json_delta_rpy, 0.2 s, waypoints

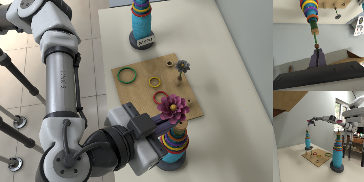R 760 -431 394, 80 39 -46, -44 90 0, 4. Camera 682 -585 817, 4 47 -88, 99 -14 -3

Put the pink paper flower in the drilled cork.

{"arm": {"position": {"x": 2.4, "y": 0.9, "z": 0.0}, "grip": 0.05}}
